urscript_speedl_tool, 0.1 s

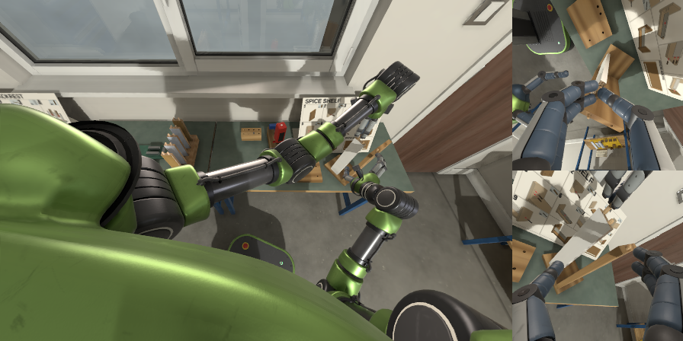R 415 580 337, 37 32 87, 67 -74 -1, 100, tips 0 -59 146, 12 58 146, -12 57 146. L 409 521 444, 1 99 -17, 53 14 84, 0, tips 0 8 145, 12 -8 145, -12 -8 146. Base. Camera 831, 0 88 47, 100 0 0

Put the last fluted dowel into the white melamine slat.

speedl(in_tool([0.000, 0.000, 0.000, 0.00, 0.00, 0.00]), a=5) # right
rq_move(53) # right
set_thumb([0.000, 0.000, 0.000]) # right
set_index([0.000, 0.000, 0.000]) # right
set_middle([0.000, 0.000, 0.000]) # right
speedl(in_tool([-0.001, 0.001, 0.017, 0.00, 0.00, 0.00]), a=5) # left
rq_move(255) # left
set_thumb([0.000, 0.000, 0.000]) # left
set_index([0.000, 0.000, 0.000]) # left
set_middle([0.000, 0.000, 0.000]) # left
set_base([0.000, 0.000, 0.00])
